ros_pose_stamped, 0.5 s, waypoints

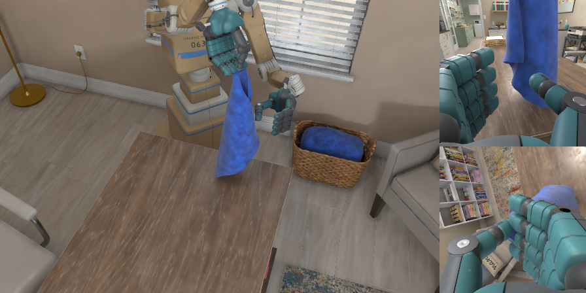R 756 -197 1329, 58 3 -82, -75 -38 -54, 0, tips 0 -12 179, 43 5 183, 14 5 183, -14 5 183, -43 5 183. L 727 -20 982, 54 -84 3, -84 -54 0, 51, tips 0 40 180, 43 -37 184, 14 -37 184, -14 -37 184, -43 -37 184. Camera 1728 -751 2145, -61 31 -73, 45 89 0
right_pose: {position: {x: 0.7559, y: -0.1967, z: 1.3289}, orientation: {x: -0.796, y: 0.525, z: -0.243, w: 0.181}}
right_gripper: {position: 0.0000}
right_thumb: {thumb_x: 0.0000, thumb_y: -0.0117, thumb_z: 0.1788}
right_index: {index_x: 0.0427, index_y: 0.0049, index_z: 0.1832}
right_middle: {middle_x: 0.0142, middle_y: 0.0049, middle_z: 0.1832}
right_ring: {ring_x: -0.0142, ring_y: 0.0049, ring_z: 0.1833}
right_little: {little_x: -0.0427, little_y: 0.0048, little_z: 0.1832}
left_pose: {position: {x: 0.7269, y: -0.0197, z: 0.9823}, orientation: {x: 0.609, y: -0.336, z: 0.630, w: 0.345}}
left_gripper: {position: 0.0512}
left_thumb: {thumb_x: 0.0000, thumb_y: 0.0402, thumb_z: 0.1803}
left_index: {index_x: 0.0427, index_y: -0.0369, index_z: 0.1836}
left_middle: {middle_x: 0.0142, middle_y: -0.0369, middle_z: 0.1836}
left_ring: {ring_x: -0.0142, ring_y: -0.0369, ring_z: 0.1836}
left_little: {little_x: -0.0427, little_y: -0.0369, little_z: 0.1836}

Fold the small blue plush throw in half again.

right_pose: {position: {x: 0.7558, y: -0.1968, z: 1.3291}, orientation: {x: -0.796, y: 0.524, z: -0.243, w: 0.182}}
right_gripper: {position: 0.0001}
right_thumb: {thumb_x: 0.0000, thumb_y: 0.0100, thumb_z: 0.1681}
right_index: {index_x: 0.0427, index_y: -0.0046, index_z: 0.1789}
right_middle: {middle_x: 0.0142, middle_y: -0.0048, middle_z: 0.1791}
right_ring: {ring_x: -0.0142, ring_y: -0.0048, ring_z: 0.1791}
right_little: {little_x: -0.0427, little_y: -0.0046, little_z: 0.1789}
left_pose: {position: {x: 0.7270, y: -0.0195, z: 0.9823}, orientation: {x: 0.609, y: -0.337, z: 0.630, w: 0.344}}
left_gripper: {position: 0.0517}
left_thumb: {thumb_x: 0.0000, thumb_y: 0.0403, thumb_z: 0.1809}
left_index: {index_x: 0.0427, index_y: -0.0371, index_z: 0.1836}
left_middle: {middle_x: 0.0142, middle_y: -0.0364, middle_z: 0.1833}
left_ring: {ring_x: -0.0142, ring_y: -0.0371, ring_z: 0.1836}
left_little: {little_x: -0.0427, little_y: -0.0371, little_z: 0.1836}
